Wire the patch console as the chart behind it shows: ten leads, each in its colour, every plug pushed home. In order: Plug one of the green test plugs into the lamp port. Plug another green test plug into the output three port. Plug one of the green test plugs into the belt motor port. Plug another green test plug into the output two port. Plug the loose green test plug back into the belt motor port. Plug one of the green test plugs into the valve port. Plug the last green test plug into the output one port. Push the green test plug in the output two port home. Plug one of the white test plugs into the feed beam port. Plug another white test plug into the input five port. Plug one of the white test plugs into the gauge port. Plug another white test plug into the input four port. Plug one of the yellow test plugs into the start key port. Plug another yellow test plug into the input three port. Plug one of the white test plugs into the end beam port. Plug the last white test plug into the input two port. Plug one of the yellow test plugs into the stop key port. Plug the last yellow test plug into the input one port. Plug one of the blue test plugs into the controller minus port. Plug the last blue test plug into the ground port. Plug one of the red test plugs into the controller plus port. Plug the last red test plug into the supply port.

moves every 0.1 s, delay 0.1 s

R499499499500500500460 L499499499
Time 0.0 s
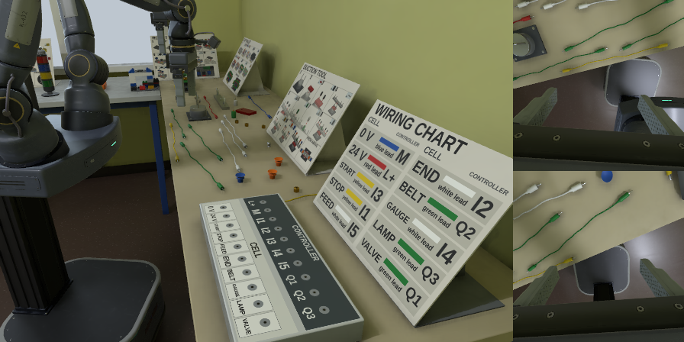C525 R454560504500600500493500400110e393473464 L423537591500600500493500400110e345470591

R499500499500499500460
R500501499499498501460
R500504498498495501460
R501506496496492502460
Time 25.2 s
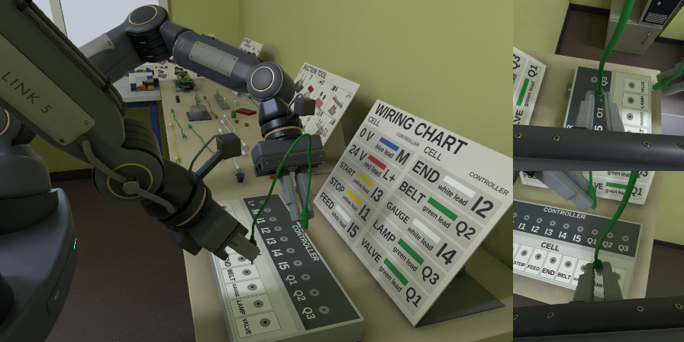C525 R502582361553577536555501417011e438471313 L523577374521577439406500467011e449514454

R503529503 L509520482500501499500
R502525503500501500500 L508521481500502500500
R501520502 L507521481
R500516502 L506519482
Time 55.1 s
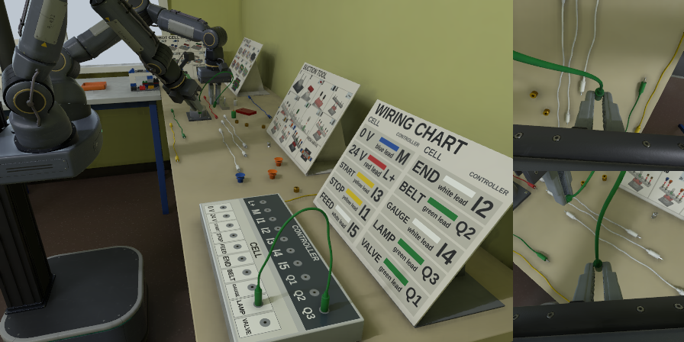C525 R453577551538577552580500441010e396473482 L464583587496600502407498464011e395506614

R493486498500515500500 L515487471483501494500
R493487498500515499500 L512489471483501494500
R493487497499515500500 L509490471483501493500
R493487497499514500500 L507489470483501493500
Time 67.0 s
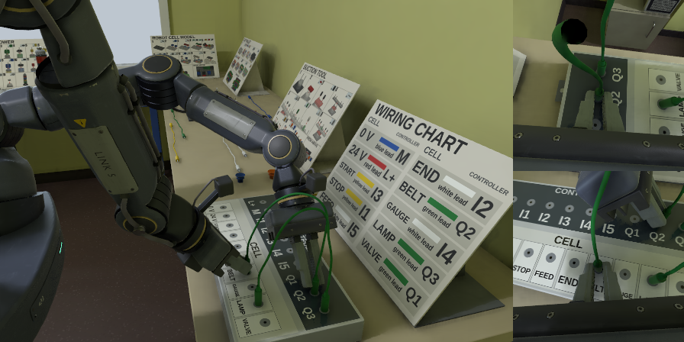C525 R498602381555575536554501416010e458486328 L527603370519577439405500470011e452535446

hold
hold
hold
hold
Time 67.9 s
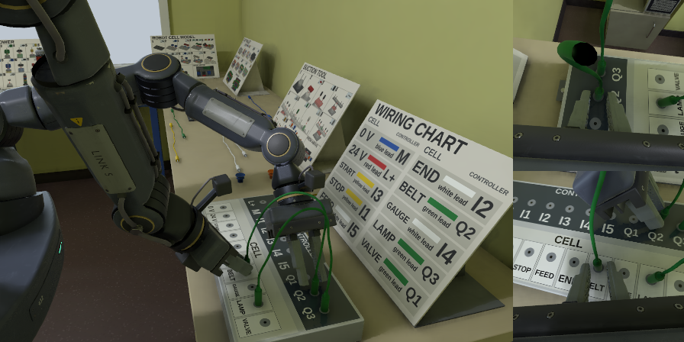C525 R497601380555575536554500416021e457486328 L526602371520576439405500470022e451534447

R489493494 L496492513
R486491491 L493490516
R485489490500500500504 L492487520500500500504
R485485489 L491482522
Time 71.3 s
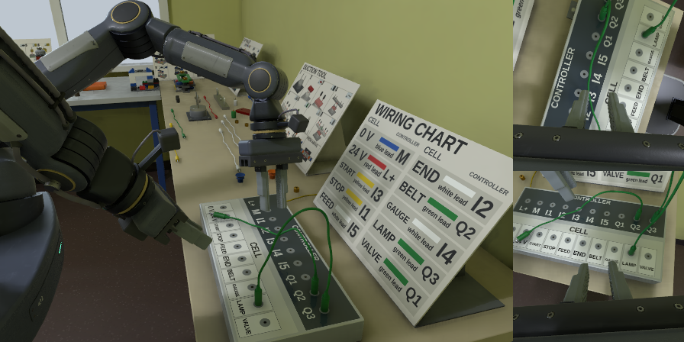C525 R482580370555575536554500416025e430469313 L509586404504595470414488450026e439509453

L486505513512494511500
L486505513512493511500
L486505512513493510500
L485504511513494510500
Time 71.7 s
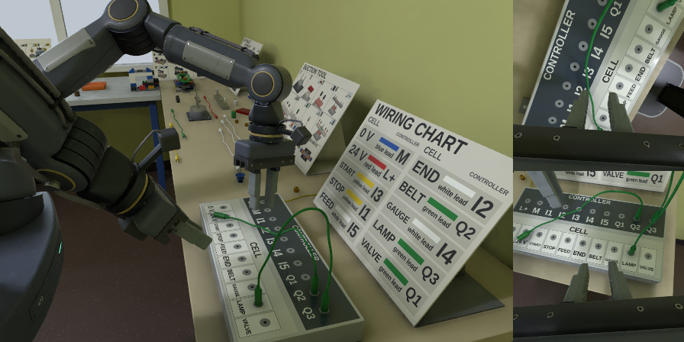C525 R482580370555575536554500416025e430469313 L504588408492599485421485441026e440507449

L485504512513494510500
L485504513513493511500
L485503512512493511500
L485503512512493510500
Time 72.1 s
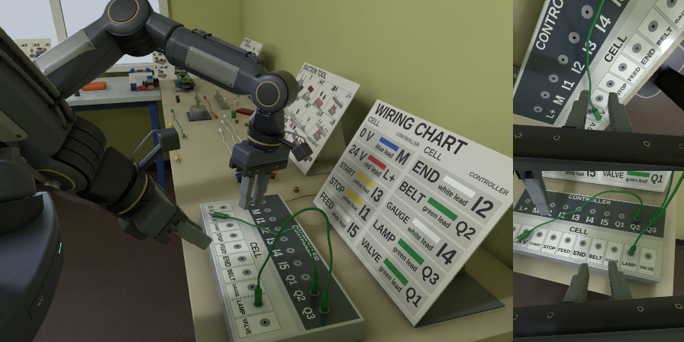C525 R482580370555575536554500416025e430469313 L498590414476597503430485430026e444507441

L484503512513494510500
L484504512513494511500
L485503511512493510500
L485503511512493510500
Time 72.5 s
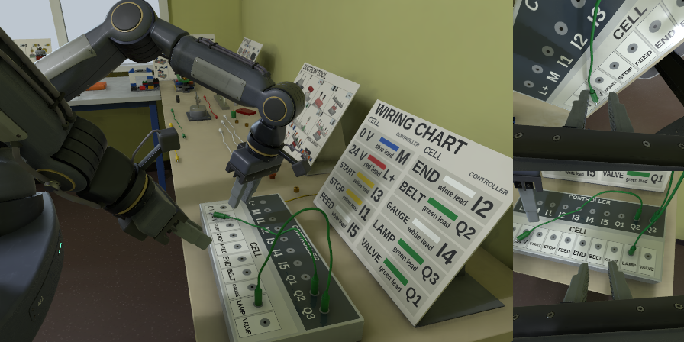C525 R482580370555575536554500416025e430469313 L492591418463592515438488422026e446509437

L484502512513494510500
L484502512513494511500e509514491
L485502511513493510500
L487502510511494509500
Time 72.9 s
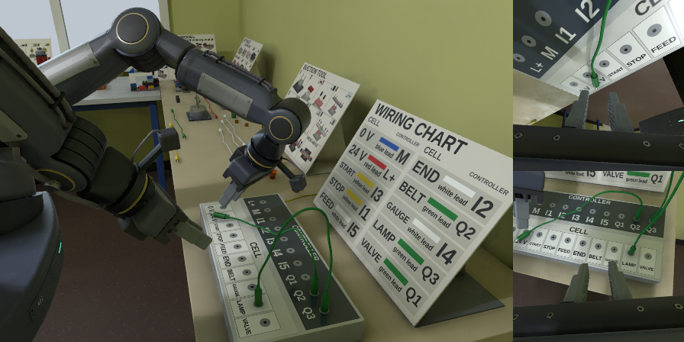C525 R482580370555575536554500416025e430469313 L486593424446580528449495414026e450514432

L489502509509495508500
L492500506507496506500
L494500504505498504500
hold
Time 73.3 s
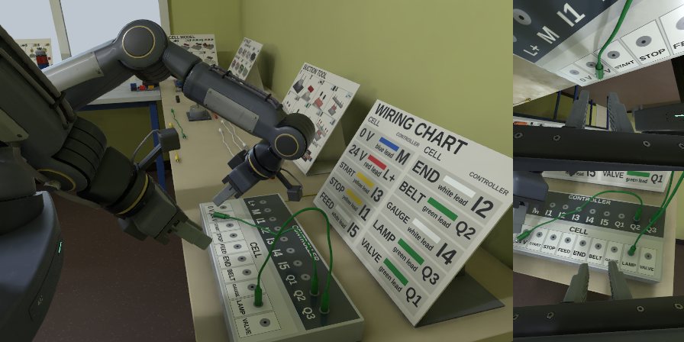C525 R482580370555575536554500416025e430469313 L482593426438571532454500411026e452518430

hold
L499500500
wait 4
L499499501
hold
hold
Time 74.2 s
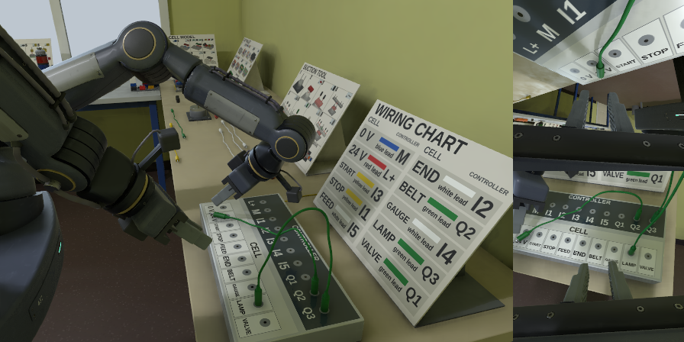C525 R482580370555575536554500416025e430469313 L482593427437571533454500411026e452518430

hold
L499502500500498500503
L498505500500497500500
L498509501500496500500
L498513500500495500495
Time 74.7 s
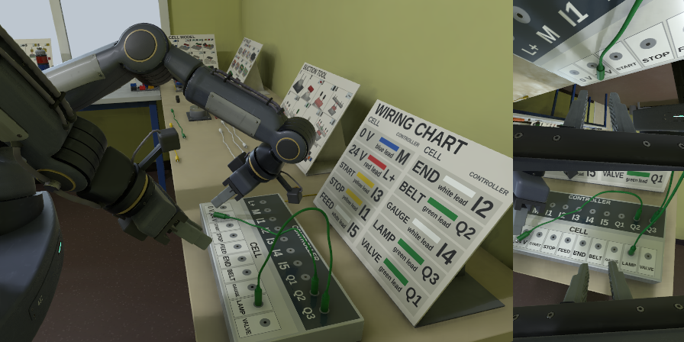C525 R482580370555575536554500416025e430469313 L482595427436571531457500410029e452520430

L498515500500495500500
L498514499500496500500
L498511499500497500505
L499507500
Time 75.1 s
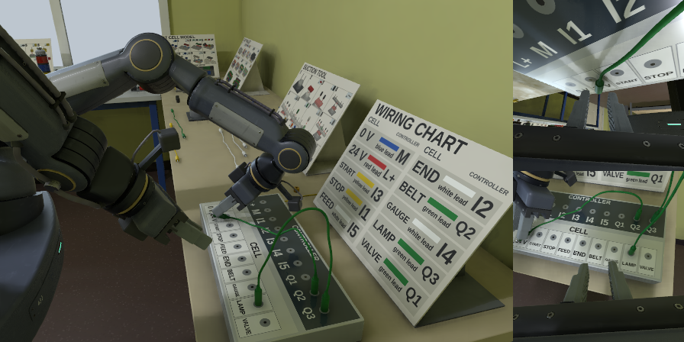C525 R482580370555575536554500416025e430469313 L482601426434570527462500407024e453523431

L499505500
hold
L498501500
hold
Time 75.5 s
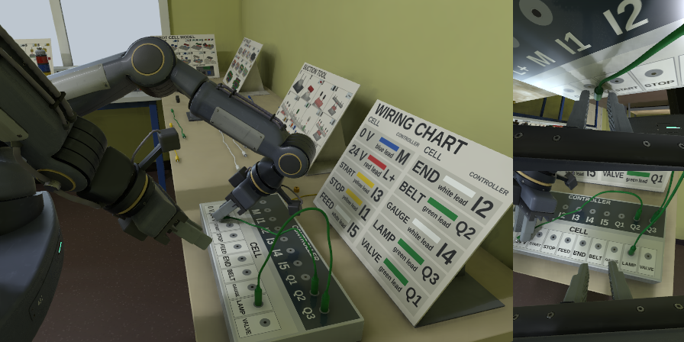C525 R482580370555575536554500416025e430469313 L482603426434570527463500407024e454525431

L499499500
hold
L499499500500500499476
hold
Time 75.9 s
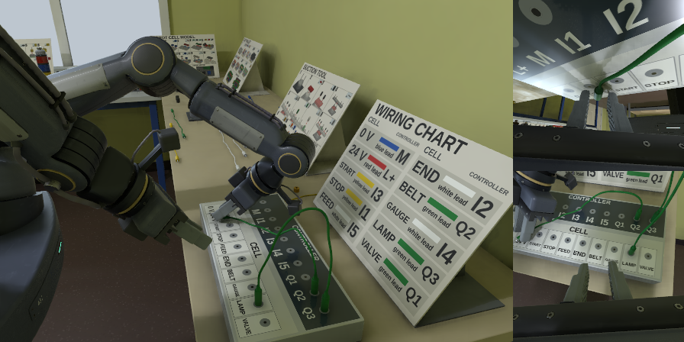C525 R482580370555575536554500416025e430469313 L482603426434571527463500407024e454525431

hold
hold
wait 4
L500498499
L502496499
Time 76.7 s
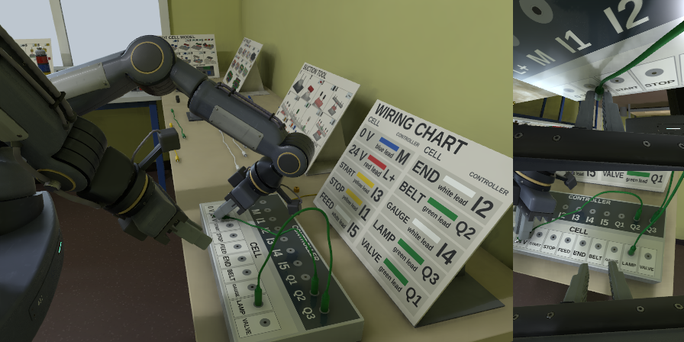C525 R482580370555575536554500416025e430469313 L482603426435571527463500407011e454524431

L503493498
L503490498
L504488497
L506487496499501498500
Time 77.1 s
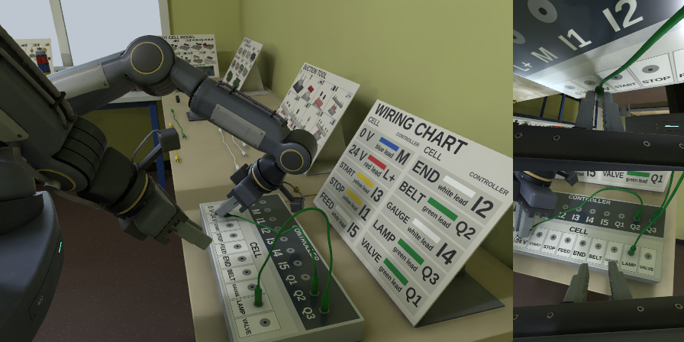C525 R482580370555575536554500416025e430469313 L483600426435571526463500407011e454524429

L507487493497501496500
L507488492496501494500
L506491490494502491500
L505494488493503489500
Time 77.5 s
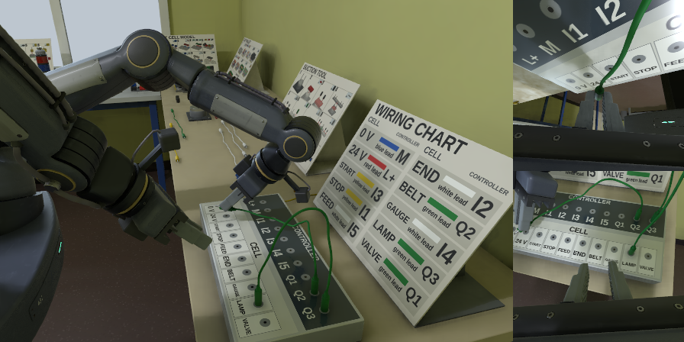C525 R482580370555575536554500416025e430469313 L486595423440576524461499408011e452519430

L504496486491503488500
L503497485490503487500
L503498485490504486500
L504498484490504486500e486482516
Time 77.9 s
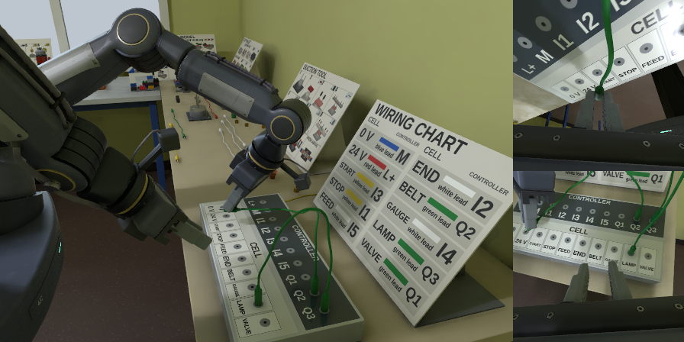C525 R482580370555575536554500416025e430469313 L488594418453587518457495410011e448512433

L504498484490503486500
L504498485490503486500
L504497485490504486500
L505497484490504485500
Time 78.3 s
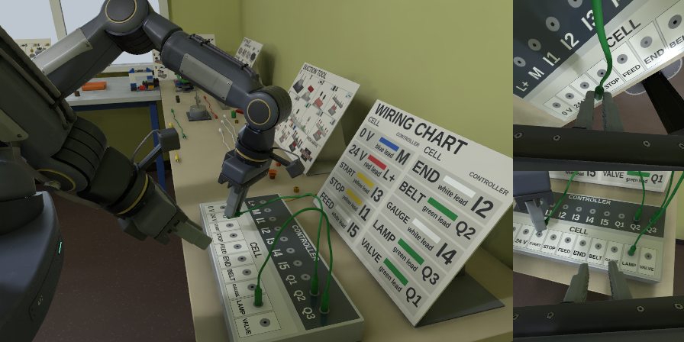C525 R482580370555575536554500416025e430469313 L491593410475597506450492414011e441503441

L505497484490503485500
L504497484490503486500
L504497483490504486500
L504497483490504486500
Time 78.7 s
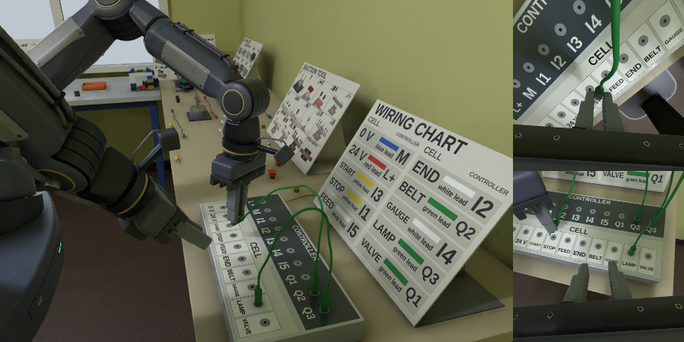C525 R482580370555575536554500416025e430469313 L493593404495600493444491418011e436498446

L503496483490504486500
L502496484490504486500
L503497484490504486500
L503498483490503486500
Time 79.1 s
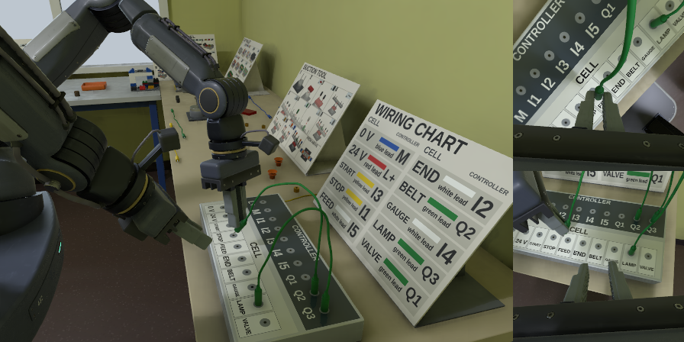C525 R482580370555575536554500416025e430469313 L494592398512597480438492422011e432496449

L503501483490503486500
L503503483490503486500
L503505484491504486500
L502507484491504486500
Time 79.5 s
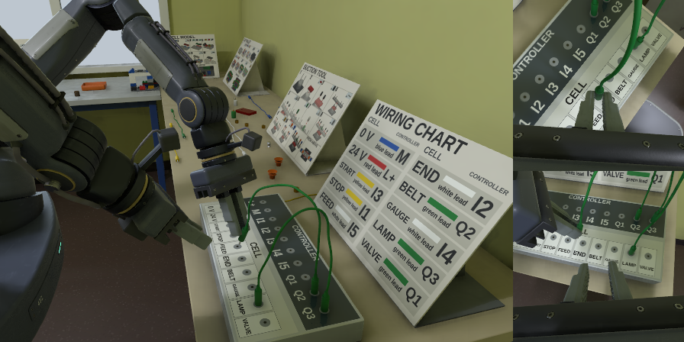C525 R482580370555575536554500416025e430469313 L496592391530589466433494426011e429495453

L502506485491503487500
L502505486492503489500
L501505488494503491500
L500505491495502493500
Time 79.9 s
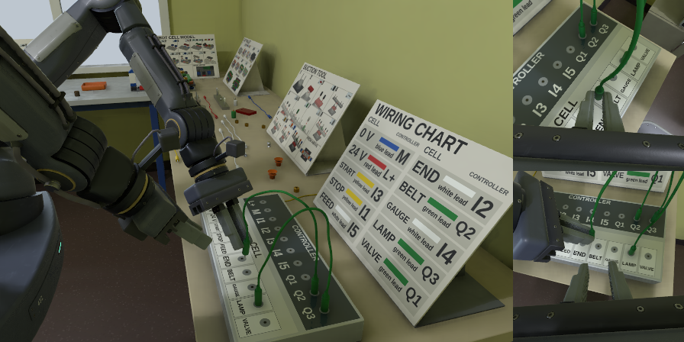C525 R482580370555575536554500416025e430469313 L497595385543578454429498430011e431497453

L500502495496501495500
L500501498497500496500
L500500499499500498500
hold
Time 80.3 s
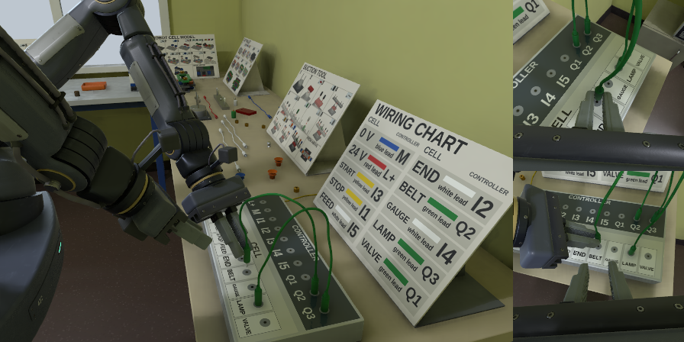C525 R482580370555575536554500416025e430469313 L498596382549571449428500431011e433497450

hold
hold
R500500499 L499500500
R500500497 L499501500
R499500495 L499502500
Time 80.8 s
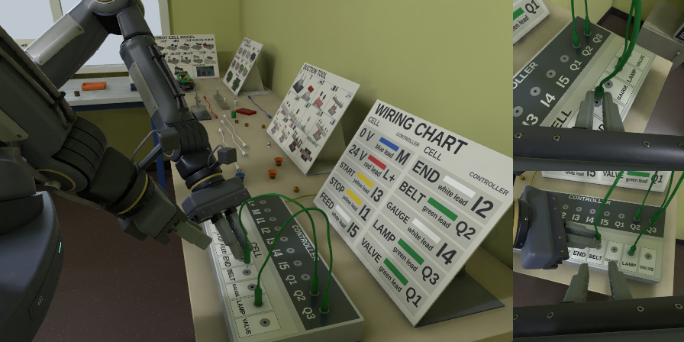C525 R482580370555575536554500416025e430469313 L498597382549571449428500431011e433498450

R499500492 L499503500
R499500490 L499504500
R500499488 L499504500
R499499489 L499504501
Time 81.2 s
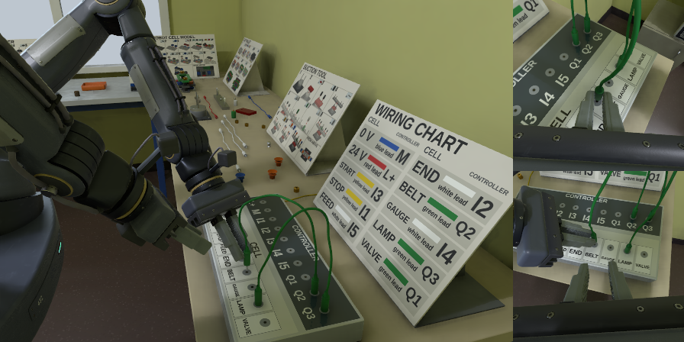C525 R482580367555575536555500416025e429469310 L498598382548571449427500431011e434498450

R499499490 L499504501
R498500493 L499504501
R498500496 L499503500
R499500498 L499503500
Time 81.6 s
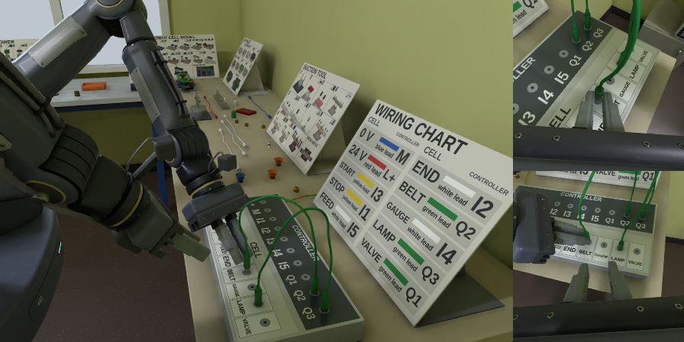C525 R482580363555575536554500416025e428469307 L498600382549571449427500431011e434499449

hold
L499502499
hold
hold
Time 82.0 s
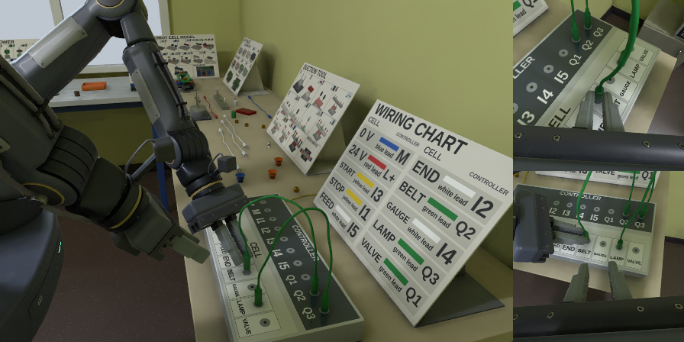C525 R482580363555575536554500416025e428469307 L498601382549571449428500431011e435499449

hold
L499501500
L499502500
L499504500
L499505500
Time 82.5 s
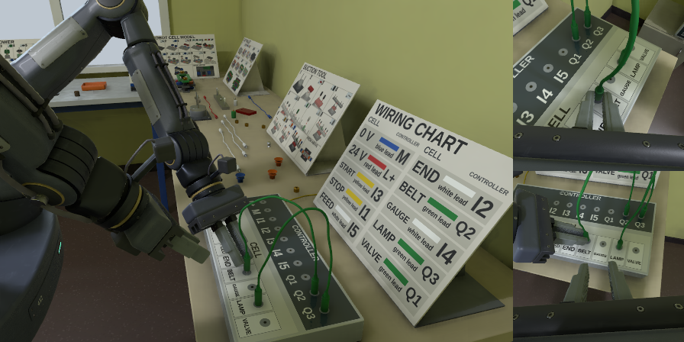C525 R482580363555575536554500416025e428469307 L498601382549571449428500431011e435499449

L499506499
L499507499
L500508499
L500509499
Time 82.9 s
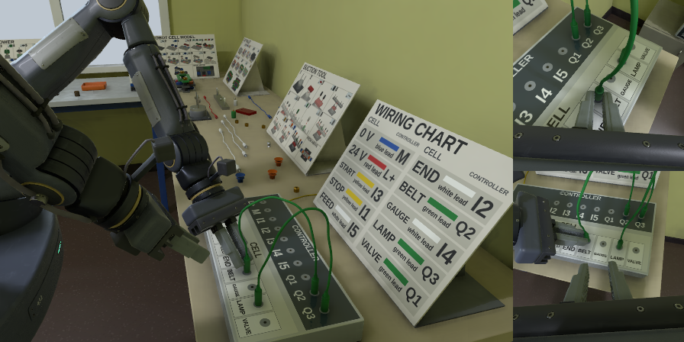C525 R482580363555575536554500416025e428469307 L498602382549570449428500431011e436500448

L499508500
hold
L499509500
hold
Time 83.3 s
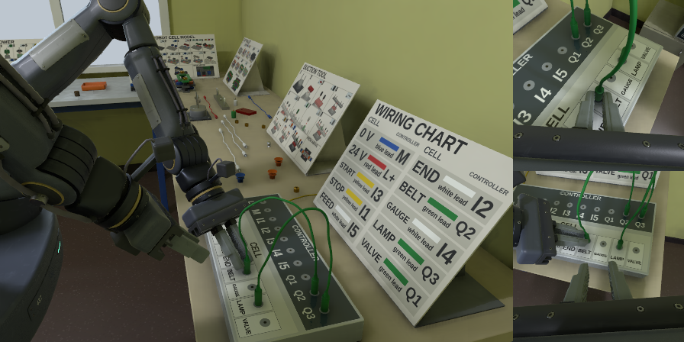C525 R482580363555575536554500416025e429469307 L498603382550569448427500431011e436500448

hold
L499508500
L499506500
L499505500
L499503500
L499500500
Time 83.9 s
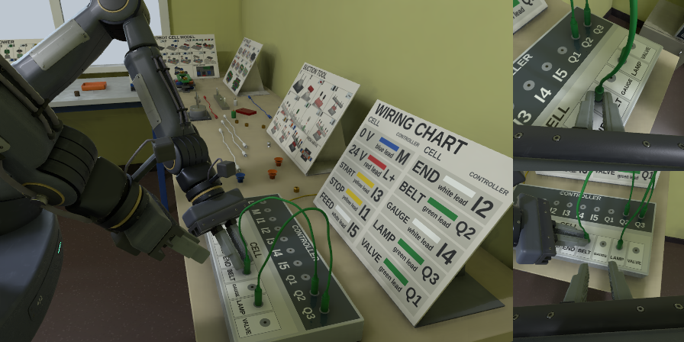C525 R482580363555575536554500416025e429469307 L498603382549570448427500431011e436500449

L499498500
L499497500
hold
hold
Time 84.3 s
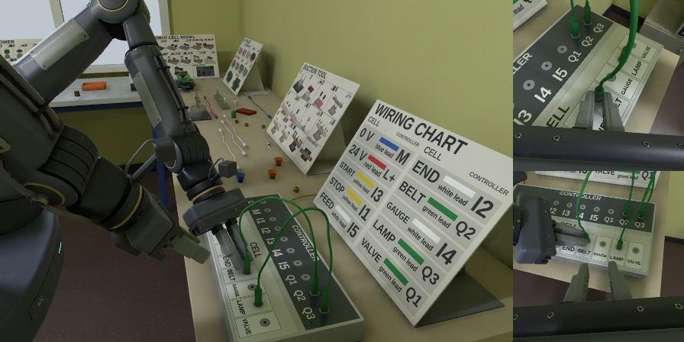C525 R482580363555575536554500416025e428469307 L498603382548571449428500431011e436500448

hold
L499498500
L499499500
hold
hold
L499499500500500500515
L499499500500500500511
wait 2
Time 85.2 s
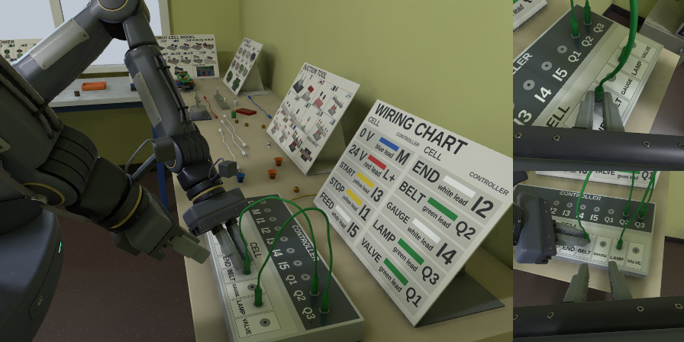C525 R482580363555575536554500416025e428469307 L498603382548571449427500431011e436500448

hold
hold
L499500500
hold
hold
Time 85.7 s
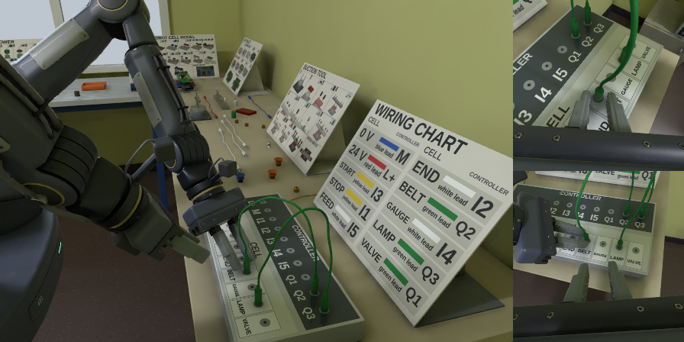C525 R482580363555575536554500416025e428469307 L498603382548571449427500431022e436500448

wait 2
L498499502
L496498503
L493496506
L489495509
L486495512
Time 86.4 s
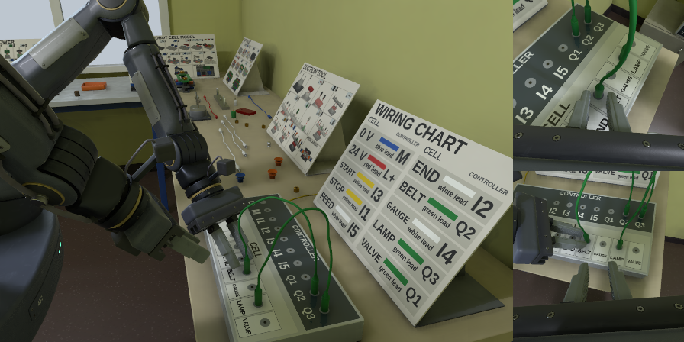C525 R482580363555575536554500416025e428469307 L497602384548571449427500431022e435499450

L486493514500500499504
L485492515
L485489516
L484485517
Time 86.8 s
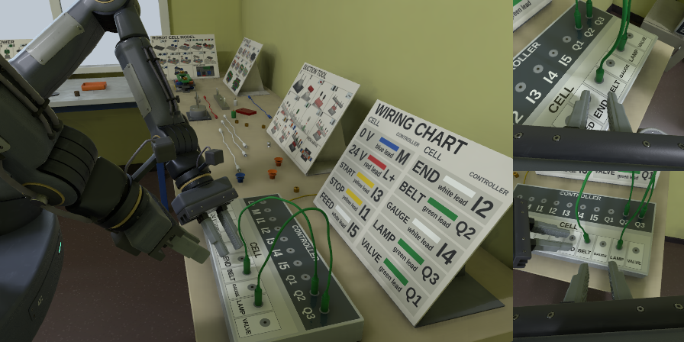C525 R482580363555575536554500416025e428469307 L490599390549571449428501431026e427496457

L483481518
L481477518
L480475517
L483476515
